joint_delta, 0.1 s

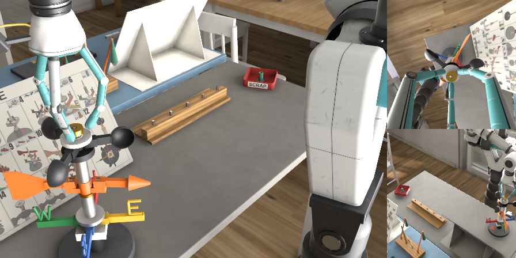R joints 142 -9 -109 93 139 -69 141, 434 216 1057, 0 0 -100, 54 -84 0, 37, tips 0 -25 200, 21 13 199, -22 12 200. Torso joints 299. Base. Camera -72 625 1462, 45 -70 -55, -84 -54 0

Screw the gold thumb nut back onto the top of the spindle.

R437529559514418453192501t500500500i500500500m500500500 B500500500
